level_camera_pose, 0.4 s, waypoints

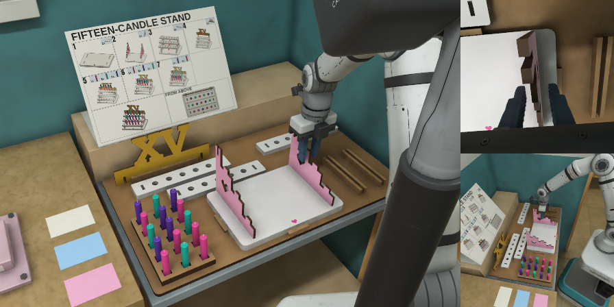R 210 697 907, -1 100 0, 88 0 48, 28. Base. Camera 1609, 1 61 79, 100 -1 0
R553674477499600500588500548028 B500500500

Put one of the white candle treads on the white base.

R553661478499600500584500555068
